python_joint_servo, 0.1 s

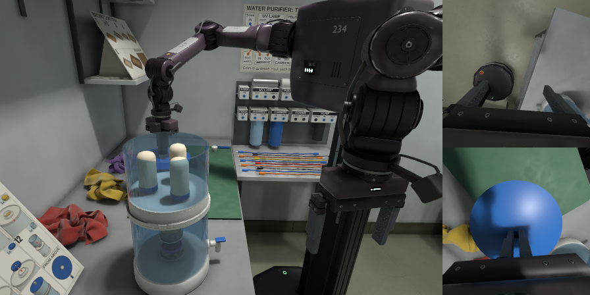R joints 98 62 -121 94 -65 2 90, 468 -369 967, 1 1 -100, -52 85 0, 9. L joints 124 66 -135 123 -72 4 -147, 383 298 1046, 0 0 -100, 94 -33 0, 110. Torso joints 855. Base. Camera 726 469 1322, -48 -80 -36, -86 50 3
right.servo_j([1.714, 1.089, -2.113, 1.646, -1.136, 0.034, 1.569])
right.gripper.move(0.009)
left.servo_j([2.168, 1.157, -2.363, 2.147, -1.249, 0.069, -2.573])
left.gripper.move(0.110)
torso.move(0.855)
base.move(0.000, 0.000, 0.000)

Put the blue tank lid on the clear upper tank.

right.servo_j([1.796, 1.081, -2.051, 1.686, -1.269, 0.074, 1.613])
right.gripper.move(0.000)
